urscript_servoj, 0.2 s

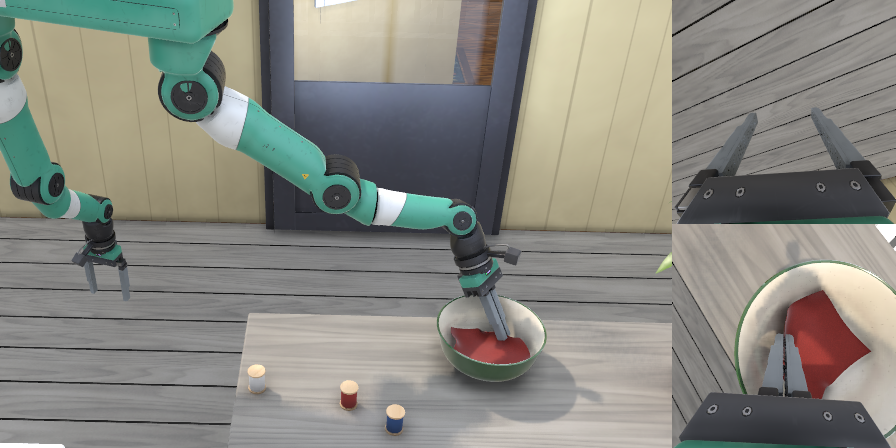R joints 70 45 36 157 58 49, 118 -751 642, -18 -48 -86, -94 35 0, 2. L joints 0 5 48 0 -53 0, 229 199 406, 0 0 -100, 0 100 0, 80. Torso joints 120. Base. Camera -1071 -772 1644, 80 24 -56, 30 -95 2
servoj([1.2158, 0.7794, 0.6225, 2.7375, 1.0138, 0.8577]) # right
rq_move(248) # right
servoj([-0.0008, 0.0919, 0.8331, -0.0002, -0.9248, 0.0012]) # left
rq_move(0) # left
set_torso([0.120])
set_base([0.000, 0.000, 0.0000])

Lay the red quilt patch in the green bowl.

rq_move(197) # right
